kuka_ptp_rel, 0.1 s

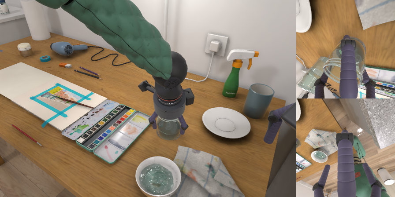R joints -8 24 14 88 -23 59 21, 551 -156 218, 0 0 -100, 0 -100 0, 102. L joints -4 48 16 78 -59 32 -21, 682 143 40, 34 11 -93, -89 -29 -36, 83. Torso joints 155. Camera 246 -65 474, 68 45 -58, 55 -83 0

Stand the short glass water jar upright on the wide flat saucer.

R: GRIP(102.0)
L: GRIP(62.0)
